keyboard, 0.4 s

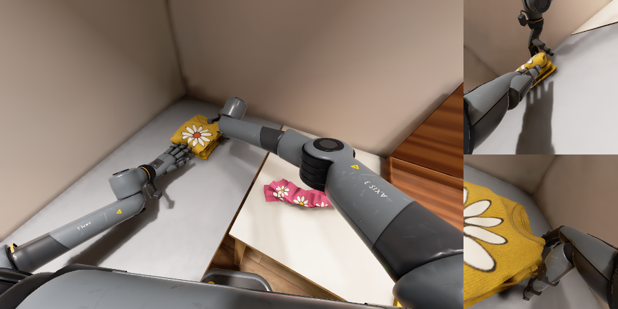R -33 559 614, -1 100 8, -22 -8 97, 96, tips 17 -12 122, 29 106 123, 6 107 125, -18 107 121. L -219 593 395, 16 94 31, -41 35 -84, 28, tips 59 -103 74, 33 -142 97, 6 -153 101, -22 -144 97. Base. Camera 1371, 0 78 63, 100 0 0

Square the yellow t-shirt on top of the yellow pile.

R> x1 index 0 -5 1 L> d1 w3 x1
